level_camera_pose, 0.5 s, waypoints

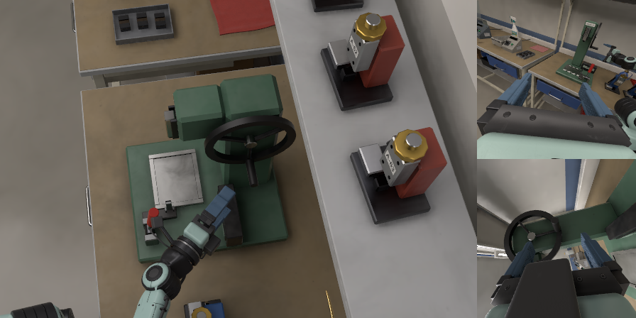R 14 1304 497, 58 6 81, -8 100 -1, 94. L -677 1254 498, 82 20 53, 55 -2 -84, 94. Camera 2413, 3 91 42, 100 -3 0
R503826374558506581492600499094 L331814374582520553555498416094

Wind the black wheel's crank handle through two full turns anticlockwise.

done
